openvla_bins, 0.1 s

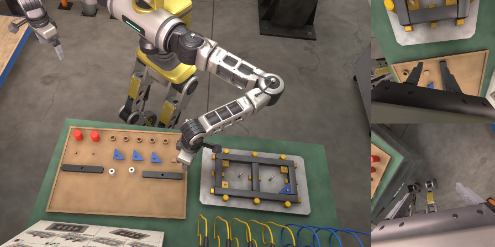R -505 -285 1082, -6 52 85, -75 -59 31, 110. L 10 132 1020, -6 52 85, -41 77 -49, 50. Base. Camera 1032, 6 -52 -85

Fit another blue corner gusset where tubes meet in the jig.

128 128 128 128 128 128 255 110 124 130 127 135 140 115 128 128 128
